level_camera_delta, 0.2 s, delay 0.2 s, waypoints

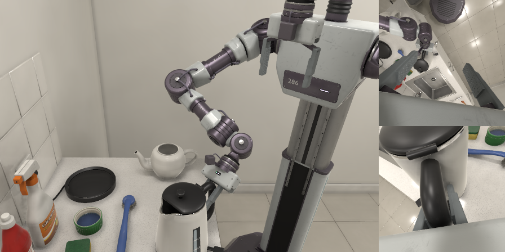R 58 626 615, -56 61 -56, -71 0 71, 23. L 244 227 670, 0 100 0, 74 0 -67, 104. Camera 740, 2 49 87, 100 -5 0

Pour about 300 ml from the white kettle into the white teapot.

R501480500501501500477 L500500501500500500500
